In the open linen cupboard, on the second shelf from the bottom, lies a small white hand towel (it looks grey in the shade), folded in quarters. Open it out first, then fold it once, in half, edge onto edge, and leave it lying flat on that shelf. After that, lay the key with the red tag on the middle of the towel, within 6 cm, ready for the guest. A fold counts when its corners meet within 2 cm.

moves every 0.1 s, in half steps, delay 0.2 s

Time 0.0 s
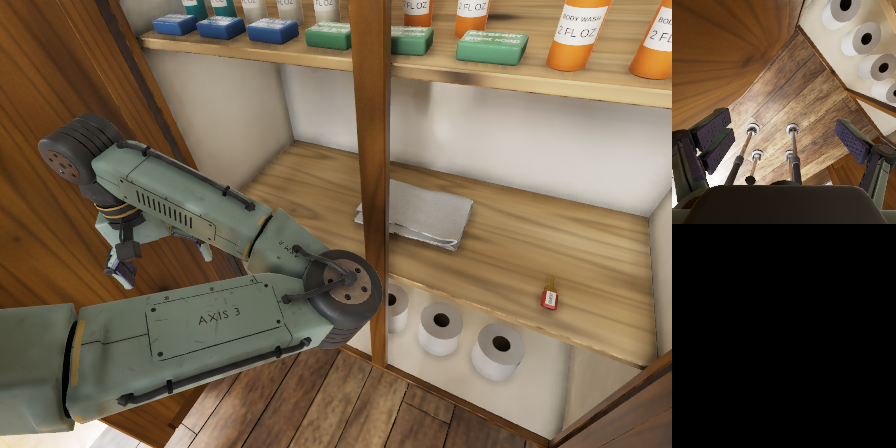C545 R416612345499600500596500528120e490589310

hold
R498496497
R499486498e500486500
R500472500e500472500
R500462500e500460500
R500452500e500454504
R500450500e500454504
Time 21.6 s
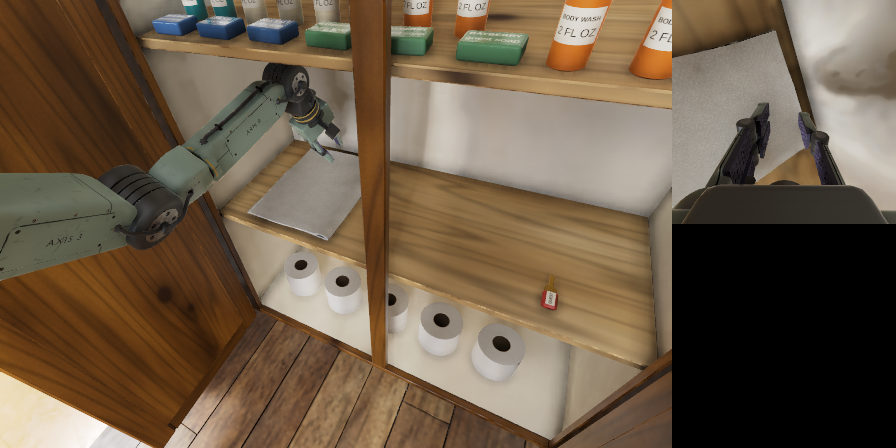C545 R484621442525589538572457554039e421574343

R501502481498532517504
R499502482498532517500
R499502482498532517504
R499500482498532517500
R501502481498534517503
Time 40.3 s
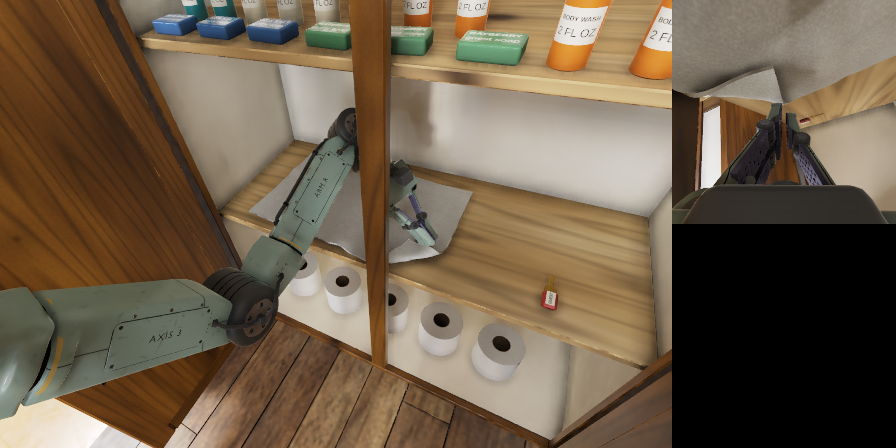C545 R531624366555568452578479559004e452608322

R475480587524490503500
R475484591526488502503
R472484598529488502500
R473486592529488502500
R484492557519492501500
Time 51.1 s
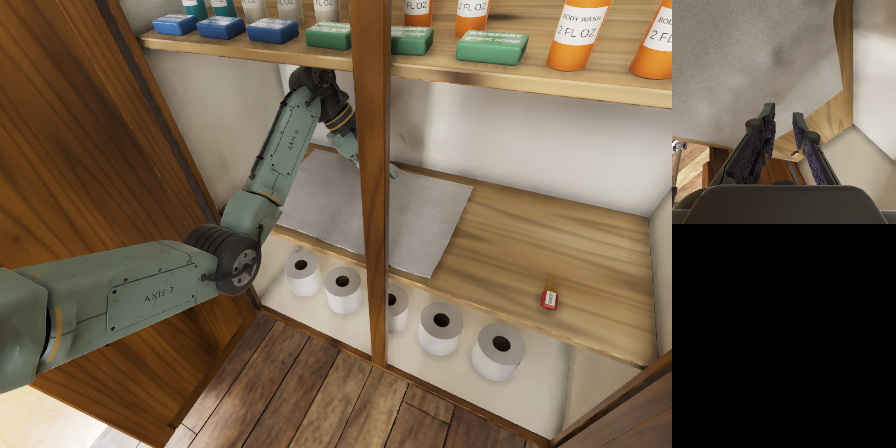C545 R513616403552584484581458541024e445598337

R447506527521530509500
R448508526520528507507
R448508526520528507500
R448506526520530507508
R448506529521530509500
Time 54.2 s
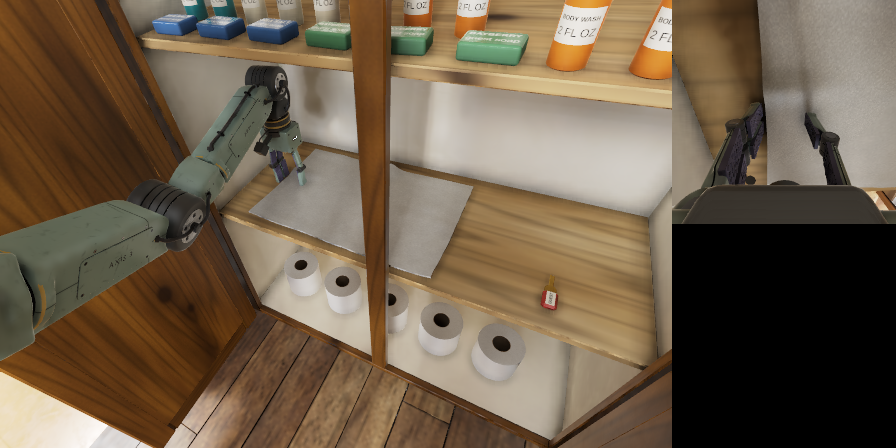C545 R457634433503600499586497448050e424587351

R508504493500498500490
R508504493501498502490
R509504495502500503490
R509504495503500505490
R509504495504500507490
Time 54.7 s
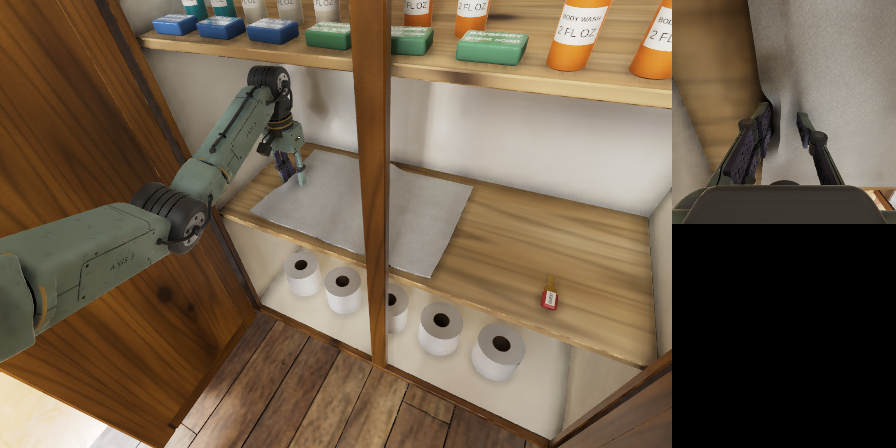C545 R459634432503600499586497449031e424588350

R510504492506500510490
R510502492508500514491
R511502491511500519493
R511502491512500521494
R509502495508500514500
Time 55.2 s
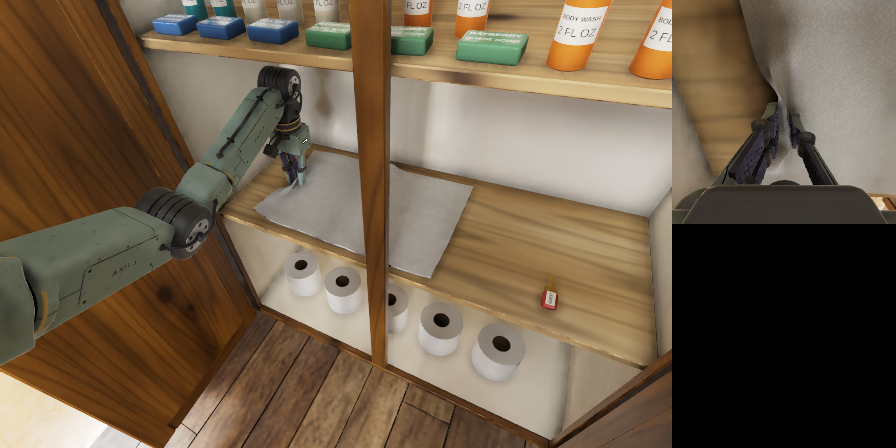C545 R462633431496600503586505449012e426590349

hold
hold
R499502498
hold
hold
hold
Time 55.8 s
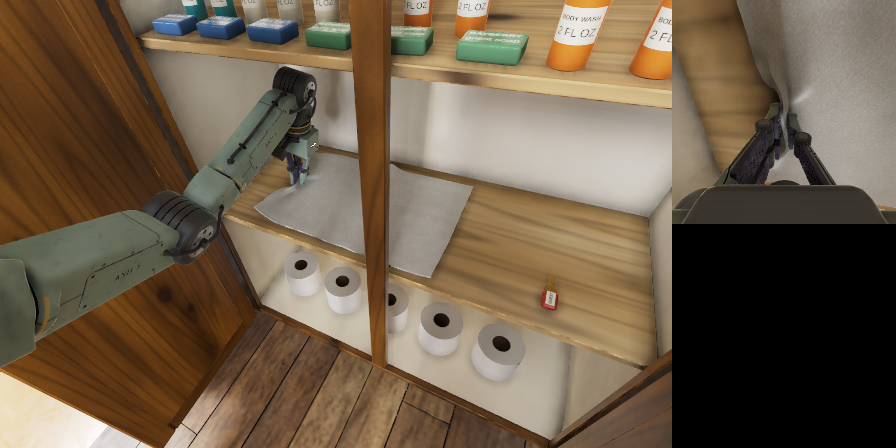C545 R463633430486599509585516449006e427591348

R507492496491500489500
R511482491484500475500
R513472491482500467500
R513470491482500467490
R517470489480500468500
R523472483480500468500
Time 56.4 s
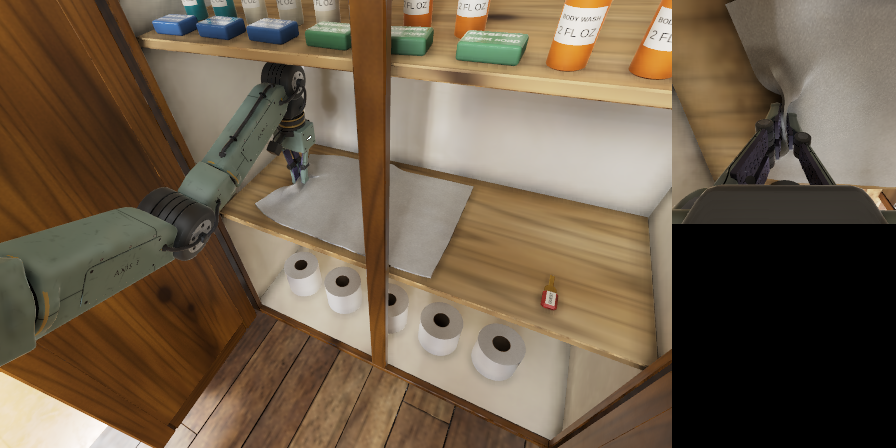C545 R465630428501600500586500449005e426589349

R532470480479500466500
R539468476479500466500
R547466469479498466500
R552466466480498468500
R554466466480500468500
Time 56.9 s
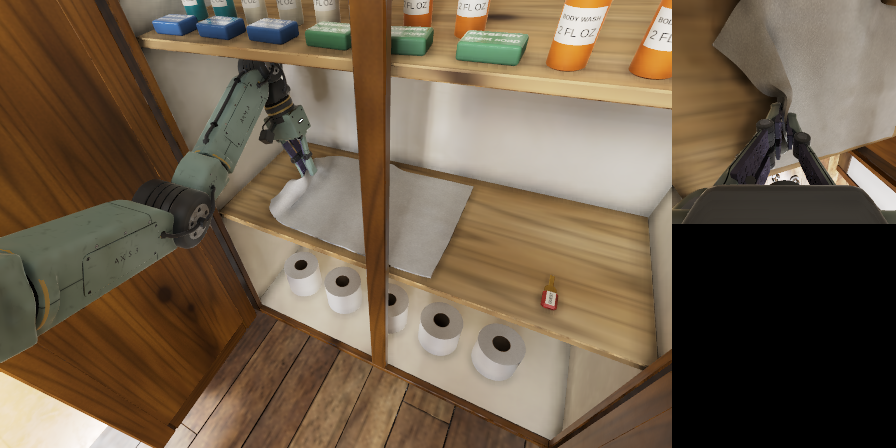C545 R472622424530594482581465452004e427586351

R554466466483500469500e509510495
R557466462484500470500
R558468461484500475500e511514491
R561472462488500482500e505512493
R561480462493500488500e498514492
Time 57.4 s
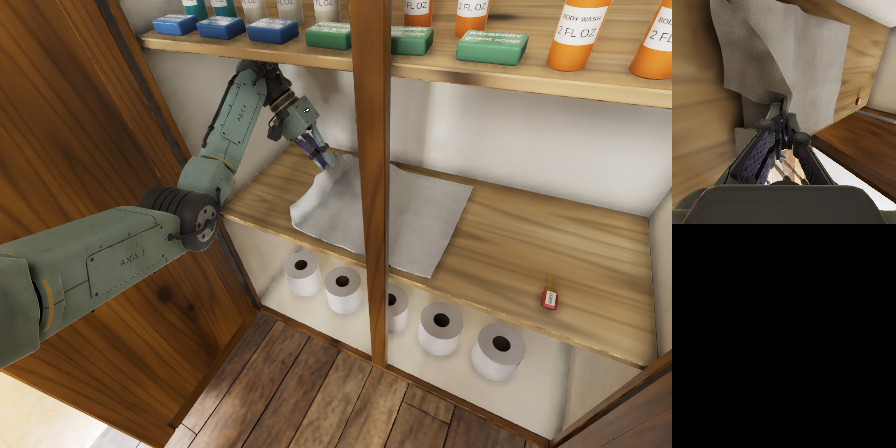C545 R486613415554578469567438460004e430588349

R561492462496500493500e497516490
R561502462e504518486
R562516459e513522482
R559526463
R556534465
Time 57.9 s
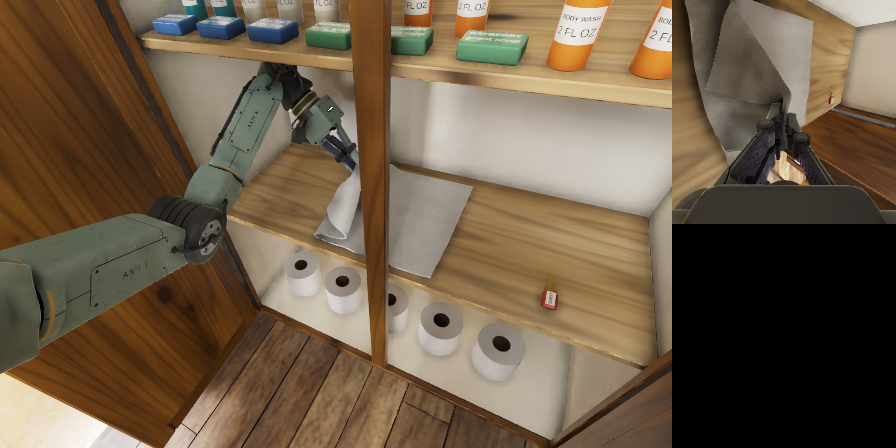C545 R502609404561571464561430464004e431592347

R556542465501500502500
R549546468507498508500
R549550468509500513500
R546554472510500517500
R541554475511500519500
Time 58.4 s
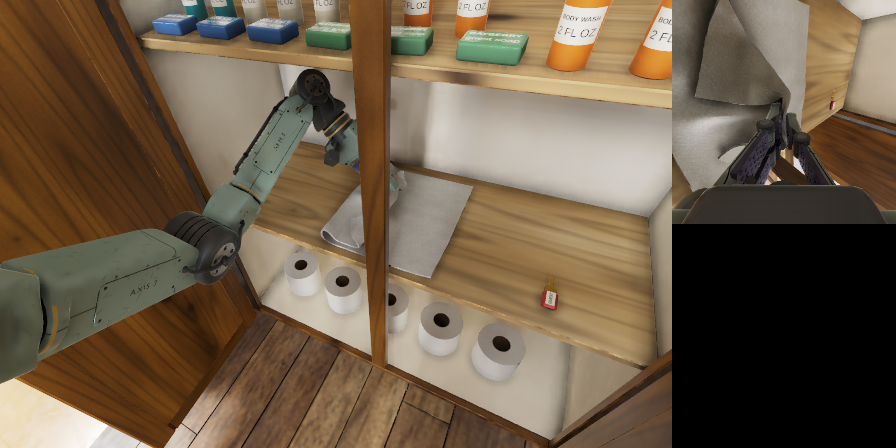C545 R517618395559573466563432463004e436598341

R525536484509498513500
hold
hold
hold
hold
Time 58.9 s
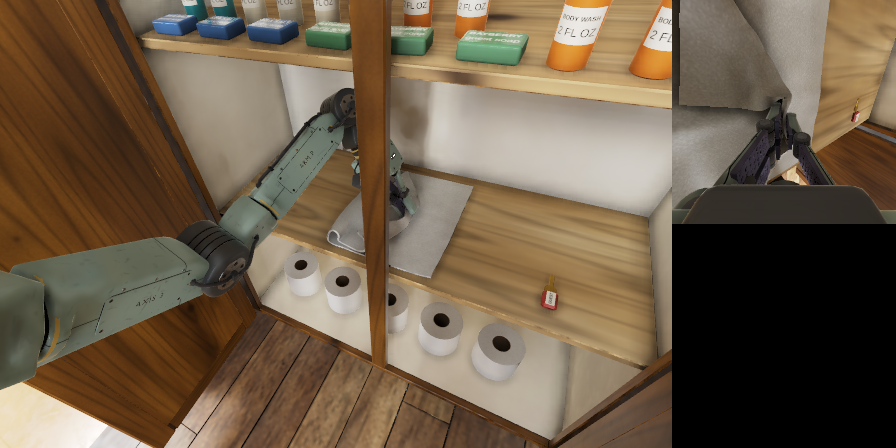C545 R526628390550582472571443459004e440600338

hold
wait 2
R507498496495500496510
R517496490491500489519
R528496485491500484500
R535498481490500483515
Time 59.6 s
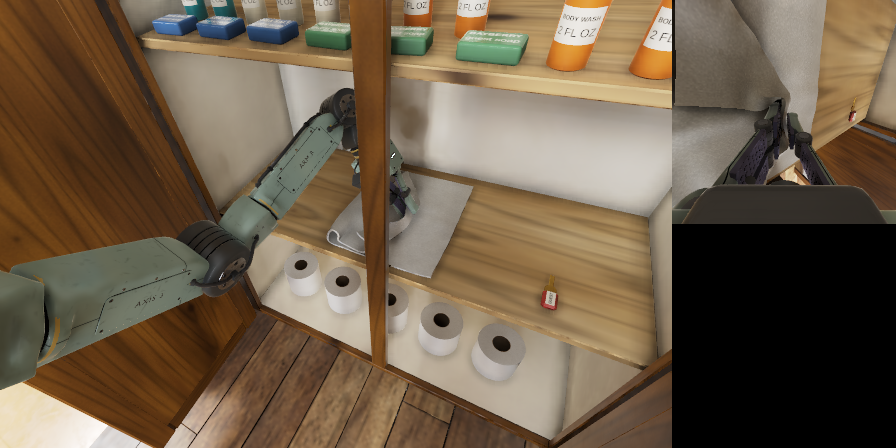C545 R526628389552580470569440460010e440599338

R541498475489500481500
R545496473488500479503
R541490475488500479500
R533482482490500483500
R520472491491498487500
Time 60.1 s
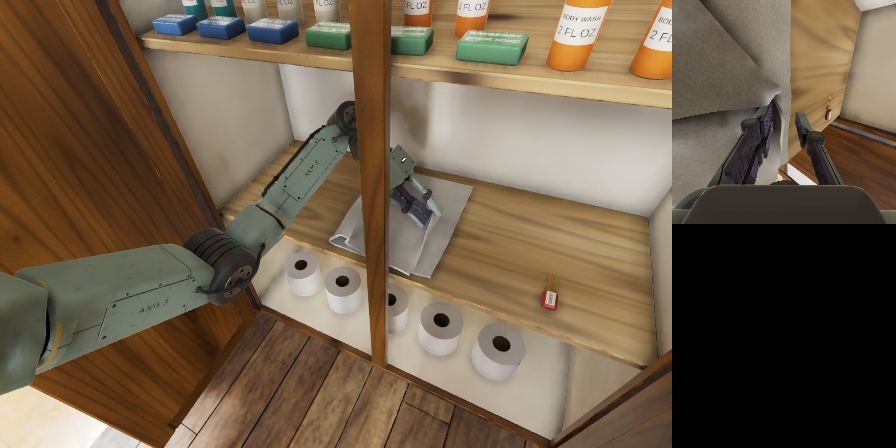C545 R537627383564567463558426466030e443601336

R507468496492494493500
R492470507491488500500
R484476513488482507496
R480484518486478512500
R479492521484474516494
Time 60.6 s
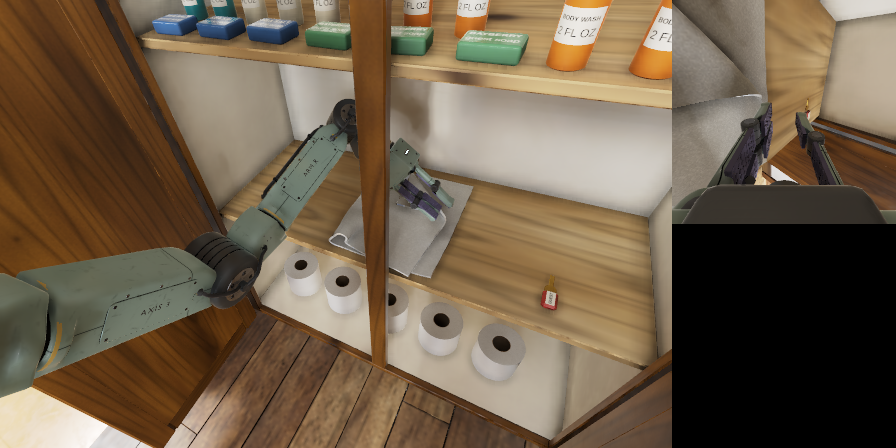C545 R539620382571559462555420476030e444602334

R479494521485472518500
R478496522485470518500
R478496522485470518500
R478496522483470519496
R479496521483472519500
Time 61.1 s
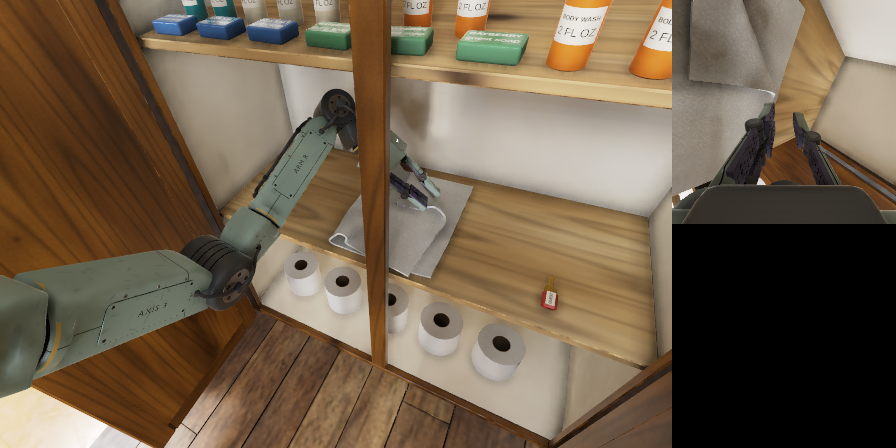C545 R533618388570565471569427503023e441603334

R478494522485472518496
R478494522485472518500
R478496522485472518500
R479496521485472518500
R477496520484470520496
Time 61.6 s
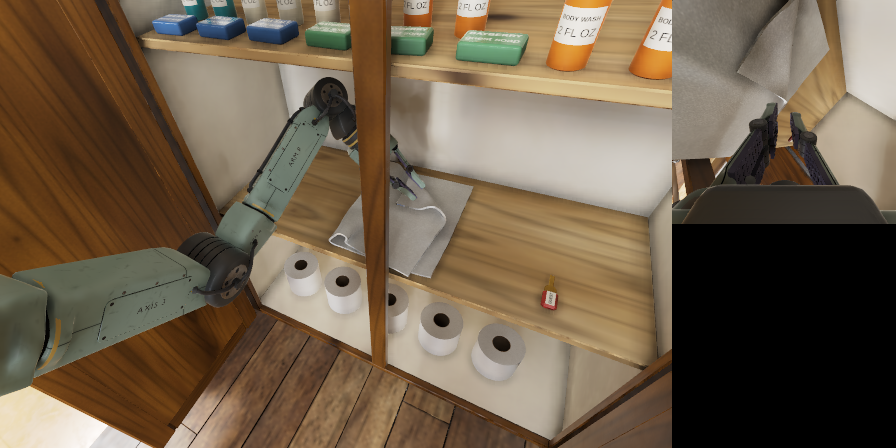C545 R528616393566572478575442532016e440603335

R477496520484472520500
R478496519486474517500
R486498512491482509500
hold
R500500500498500501500
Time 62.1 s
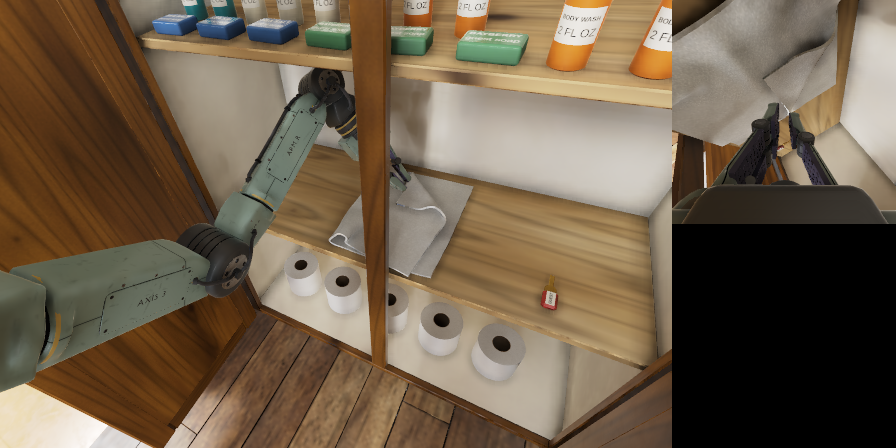C545 R522615398558580484571460557012e441600338

hold
hold
hold
R511514475509488495497
R523528451517478489495
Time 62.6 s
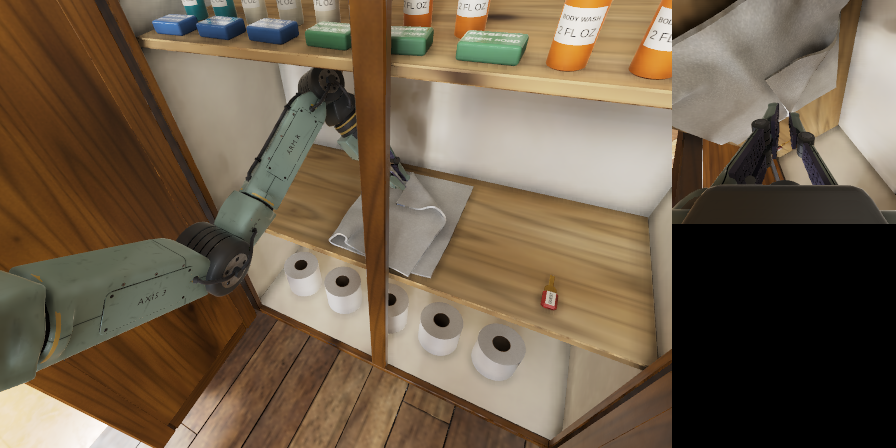C545 R522615399558580483571461559012e441599338

R527536442520476487500
R524534452517480489500
R519534469511486491500
R515534482506490494500
R515530498
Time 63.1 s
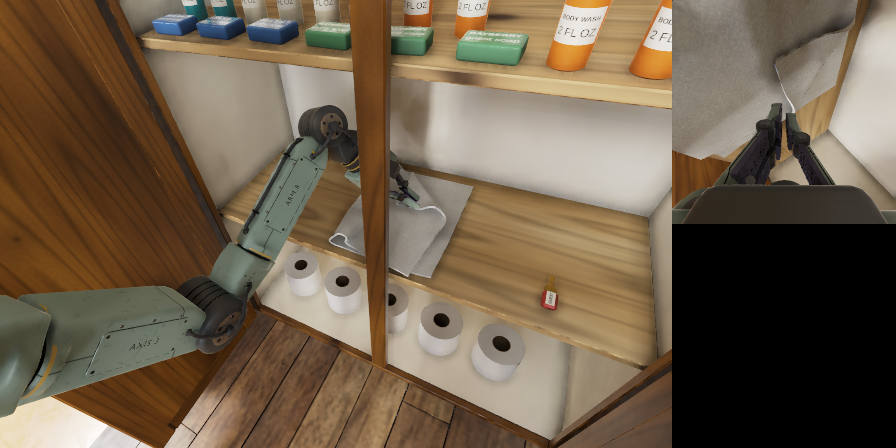C545 R527622388565576504557447563004e437614323

R518524508
R526516518501500497500
R533510523503500496500
R540504526502500495500
R543500529501500493500
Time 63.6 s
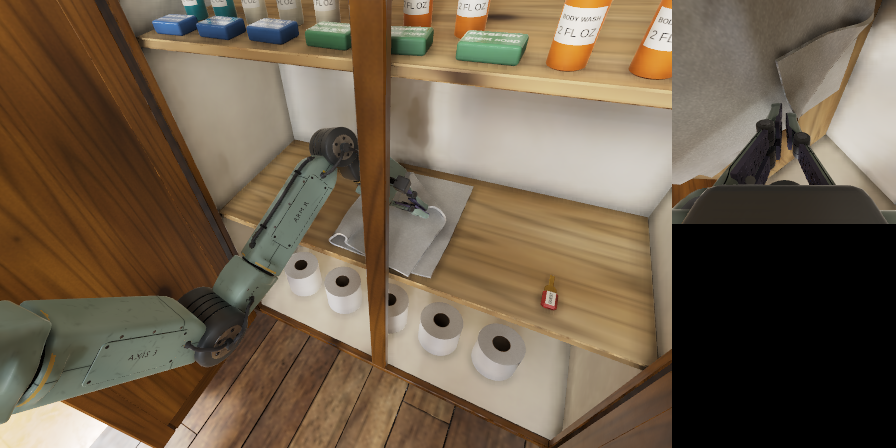C545 R531628388567574507554445564004e437617319

R544498530501500493500
R544498530502500492500
R546498529501500490500
R546500529501498490500
R545500532502498492500
